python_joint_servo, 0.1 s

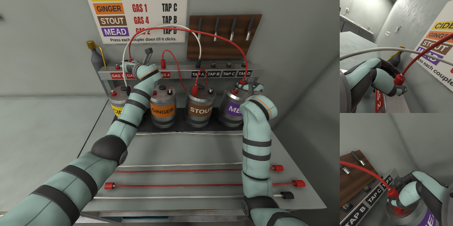R joints 42 10 10 113 1 -80 124, 668 -318 244, 94 26 -23, 26 -97 -3, 17, tips 13 23 104, 18 51 106, 3 53 105. L joints 77 1 2 55 -38 -83 167, 806 164 283, 98 7 -19, 7 -100 -2, 32, tips 13 -17 105, 17 -61 105, 4 -62 105. Torso joints 175. Base. Head 0 32. Camera 216 -20 533, 70 1 -71, 0 -100 -2
right.servo_j([0.732, 0.168, 0.181, 1.980, 0.022, -1.389, 2.157])
right.gripper.move(0.017)
right.move_thumb(0.013, 0.023, 0.104)
right.move_index(0.018, 0.051, 0.106)
right.move_middle(0.003, 0.053, 0.105)
left.servo_j([1.351, 0.017, 0.029, 0.953, -0.657, -1.446, 2.907])
left.gripper.move(0.032)
left.move_thumb(0.013, -0.017, 0.105)
left.move_index(0.017, -0.061, 0.105)
left.move_middle(0.004, -0.062, 0.105)
torso.move(0.175)
base.move(0.000, 0.000, 0.000)
head.move(-0.001, 0.557)

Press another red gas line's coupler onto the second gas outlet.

right.gripper.move(0.001)
right.move_thumb(0.015, 0.040, 0.099)
right.move_index(0.017, 0.038, 0.102)
right.move_middle(0.004, 0.048, 0.103)
left.servo_j([1.339, 0.015, 0.027, 0.972, -0.657, -1.448, 2.903])
left.gripper.move(0.025)
left.move_thumb(0.013, -0.022, 0.105)
left.move_index(0.017, -0.057, 0.105)
left.move_middle(0.004, -0.058, 0.105)
